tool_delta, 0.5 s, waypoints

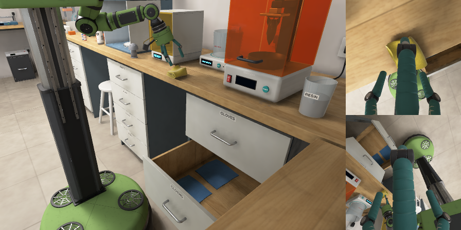R -124 -76 526, 0 100 0, -78 0 -62, 102. L 1 261 1046, 39 92 6, 63 -22 -74, 78. Camera 1196, -1 47 88, 100 1 0

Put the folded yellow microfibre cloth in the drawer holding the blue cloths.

R500500500500500500501 L468514498524490462512
